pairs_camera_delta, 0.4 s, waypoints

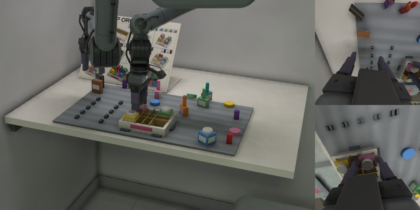R -66 -4 1752, -3 92 40, 33 -37 87, 62. L -249 -140 1883, -3 92 40, 87 22 -44, 66. Base. Camera 767, 3 -92 -40

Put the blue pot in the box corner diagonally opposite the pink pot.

R: position x=+28 y=-19 z=-31 rotation rx=+0.1 ry=-6.2 rz=-3.1 | L: position x=+0 y=+0 z=+0 | base forward=+0 left=+0 turn_left=+0.0
